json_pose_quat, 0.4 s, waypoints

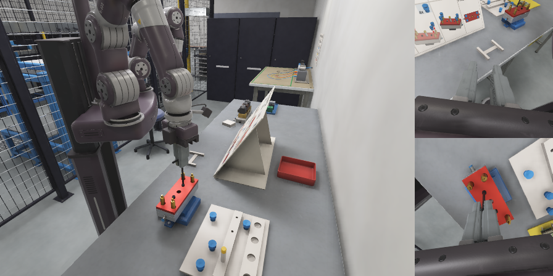R 247 -382 1011, 1 0 -100, 63 -77 0, 4. L 276 94 1021, 20 -87 -45, -97 -23 0, 24. Base. Camera 247 -892 1353, 13 88 -47, 99 -14 0
{"right": {"position": [0.247, -0.382, 1.011], "rotation": [0.001, -0.942, -0.337, -0.003], "gripper": 0.004}, "left": {"position": [0.276, 0.094, 1.021], "rotation": [0.328, 0.667, -0.528, 0.412], "gripper": 0.024}, "base": [0.000, 0.000, 0.000]}

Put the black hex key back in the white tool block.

{"right": {"position": [0.248, -0.379, 1.047], "rotation": [-0.002, -0.937, -0.349, -0.003], "gripper": 0.000}, "left": {"rotation": [0.328, 0.667, -0.527, 0.412]}}
